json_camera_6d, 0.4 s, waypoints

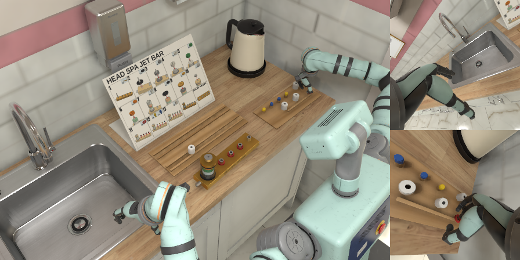R 465 -161 1597, 32 81 49, -24 -43 87, 22, tips 13 15 91, 14 63 91, 5 36 62. L -138 233 941, 0 68 73, 93 28 -26, 81, tips 13 10 103, 18 -89 104, 3 -90 105. Base. Camera 1118, -1 -68 -73
{"right": {"position": [0.465, -0.161, 1.597], "rotation": [-0.916, 0.396, -0.056, -0.239, -0.431, 0.870], "gripper": 0.022, "thumb": [0.013, 0.015, 0.091], "index": [0.014, 0.063, 0.091], "middle": [0.005, 0.036, 0.062]}, "left": {"position": [-0.138, 0.233, 0.941], "rotation": [0.379, -0.677, 0.631, 0.925, 0.275, -0.260], "gripper": 0.081, "thumb": [0.013, 0.010, 0.103], "index": [0.018, -0.089, 0.104], "middle": [0.003, -0.090, 0.105]}, "base": [0.000, 0.000, 0.000]}

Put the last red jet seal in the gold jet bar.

{"right": {"position": [0.503, -0.187, 1.628], "rotation": [-0.944, 0.306, 0.122, -0.032, -0.454, 0.891], "gripper": 0.022, "thumb": [0.014, 0.016, 0.091], "index": [0.013, 0.063, 0.091], "middle": [0.005, 0.037, 0.062]}, "left": {"position": [-0.138, 0.233, 0.940], "rotation": [0.379, -0.677, 0.631, 0.925, 0.275, -0.260], "gripper": 0.081, "thumb": [0.013, 0.010, 0.103], "index": [0.018, -0.089, 0.104], "middle": [0.003, -0.090, 0.105]}, "base": [0.000, 0.000, 0.000]}
